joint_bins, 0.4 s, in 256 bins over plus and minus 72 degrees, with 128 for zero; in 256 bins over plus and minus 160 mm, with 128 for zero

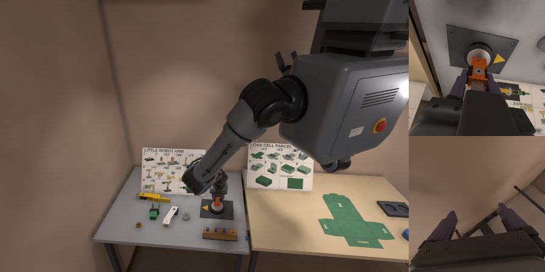R joints 0 -5 3 132 -6 5 -2, 503 -247 855, 68 0 73, 0 100 0, 94. L joints 17 29 -61 71 -25 -38 -125, 397 165 111, 23 -12 -96, 47 88 0, 44. Torso joints 741. Base. Camera -361 591 1017, 79 -35 -50, -40 -92 1

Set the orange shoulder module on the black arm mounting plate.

128 128 128 128 128 128 128 255 129 126 127 123 130 130 126 91 128 128 128 128
